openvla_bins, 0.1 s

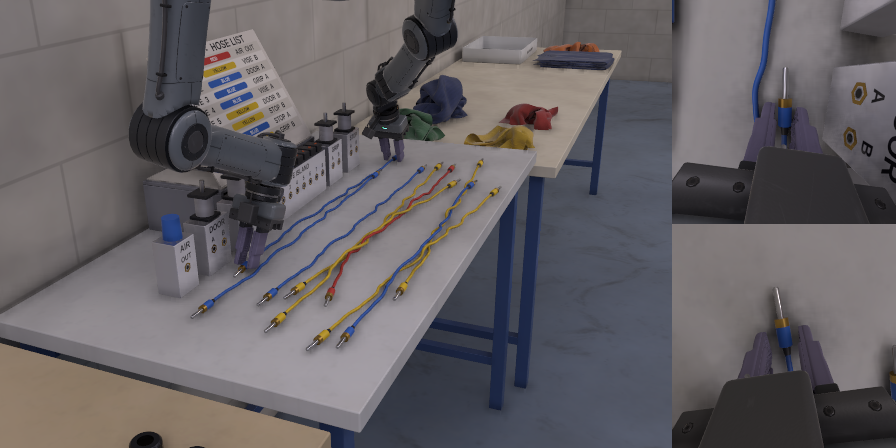R 160 -191 2039, 19 75 64, 88 16 -45, 30. L -173 70 1432, -23 96 13, -87 -26 41, 19. Base. Camera 625, -3 -92 -38

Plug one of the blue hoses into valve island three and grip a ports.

128 128 128 128 128 128 80 129 128 127 127 129 126 52 128 128 128
